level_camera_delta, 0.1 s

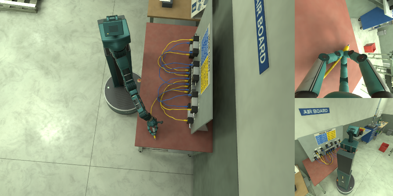R 116 2094 328, 18 63 -75, -77 -39 -51, 0, tips 0 -9 153, 5 3 152, -9 5 154. Base. Camera 2122, 3 95 30, 100 -3 0

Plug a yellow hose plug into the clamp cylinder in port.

R500496500500500500499t500508496i494496496m511494494 B500500500
